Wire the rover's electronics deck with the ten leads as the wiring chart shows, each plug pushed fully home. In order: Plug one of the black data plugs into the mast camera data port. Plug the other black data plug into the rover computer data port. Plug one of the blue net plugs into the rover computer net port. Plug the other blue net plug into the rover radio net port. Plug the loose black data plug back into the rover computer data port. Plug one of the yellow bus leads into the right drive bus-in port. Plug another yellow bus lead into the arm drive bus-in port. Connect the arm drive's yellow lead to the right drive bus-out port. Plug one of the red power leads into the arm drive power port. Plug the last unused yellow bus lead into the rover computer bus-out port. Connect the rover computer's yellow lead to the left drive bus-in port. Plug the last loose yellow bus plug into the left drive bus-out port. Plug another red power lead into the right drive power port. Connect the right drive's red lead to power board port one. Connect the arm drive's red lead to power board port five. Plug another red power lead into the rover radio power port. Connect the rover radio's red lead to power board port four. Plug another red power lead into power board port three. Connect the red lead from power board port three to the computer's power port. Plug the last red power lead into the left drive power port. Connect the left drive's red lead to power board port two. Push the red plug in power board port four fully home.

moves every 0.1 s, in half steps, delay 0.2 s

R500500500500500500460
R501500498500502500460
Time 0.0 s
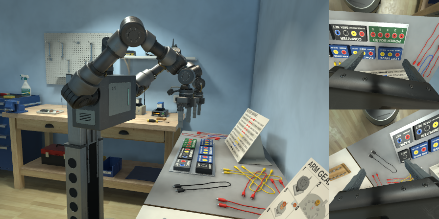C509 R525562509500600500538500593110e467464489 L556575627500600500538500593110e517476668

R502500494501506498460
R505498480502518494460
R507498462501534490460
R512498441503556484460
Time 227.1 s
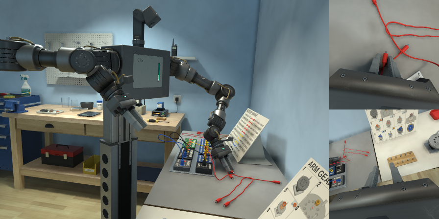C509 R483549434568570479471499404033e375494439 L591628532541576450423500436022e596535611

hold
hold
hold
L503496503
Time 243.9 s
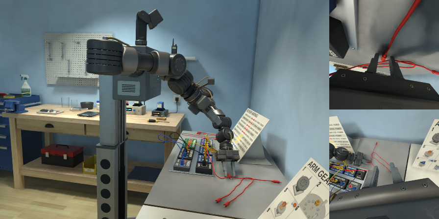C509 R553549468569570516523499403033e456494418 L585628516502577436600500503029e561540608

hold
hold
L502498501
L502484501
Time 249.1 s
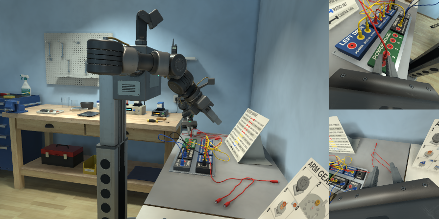C509 R553549468569570516523499403033e456494418 L552615652505553415400500494011e526516723

L499512502
L499512502
L499514502
L500518500
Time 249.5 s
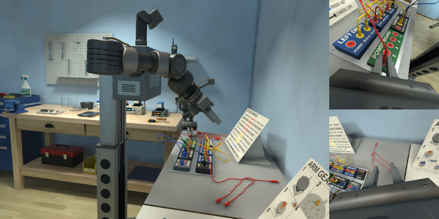C509 R553549468569570516523499403033e456494418 L552617652504552415400499495011e526518723

L498524499
L500502500504500501500
hold
hold
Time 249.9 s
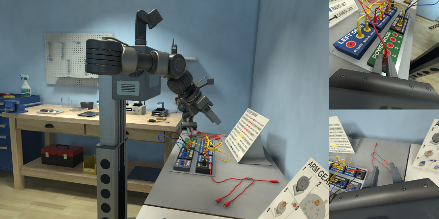C509 R552549468569570516523499403033e456494418 L552617652504551414400500495011e527519722

L500502500
hold
hold
L498504499
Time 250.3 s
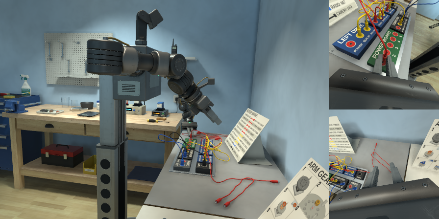C509 R553549468569570516523499403033e456494418 L552617652504552415400500495011e526518723

hold
hold
L498506499502500501500
hold
L500504500
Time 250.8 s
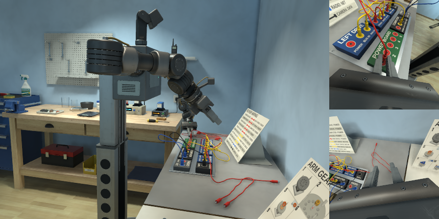C509 R553549468569570516523499403033e456494418 L552617652504553415400500495011e526518723

L499506497
hold
L496506499
L496504501
L497506501
hold
L499506502
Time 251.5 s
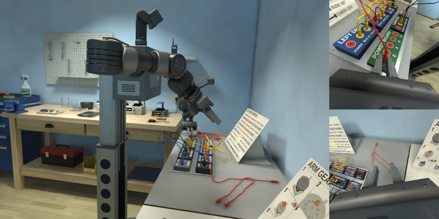C509 R553549468569570516523499403033e456494418 L552617652504553415400500495011e526518723

hold
L501504503
L501506503
L502506501
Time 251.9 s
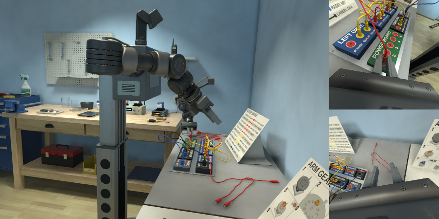C509 R553549468569570516523499403033e456494418 L552617652504552415400500495011e526518723

L503506499
hold
L501506498
L501504496
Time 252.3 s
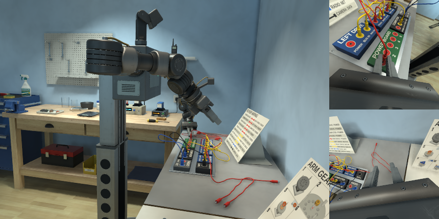C509 R552549468569570516523499403033e456494418 L552617652504553415400499495011e526518723

L499506496
hold
L497504497
L495504496
hold
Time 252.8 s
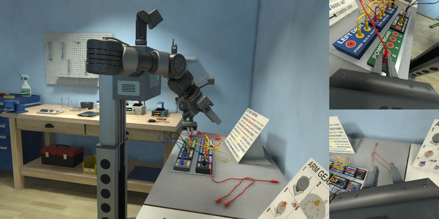C509 R553549468569570516523499403033e456494418 L552617652504553415400500495011e526518723

L494506498
L494506500
L493504502
L495504502
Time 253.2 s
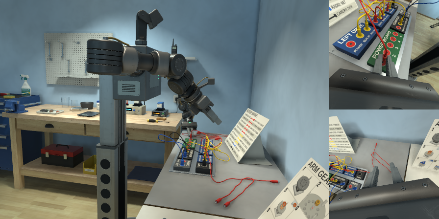C509 R553549468569570516523499403033e456494418 L552617652504553415400500495011e526518723

L496506505
L498506506
L499506508
L501506509
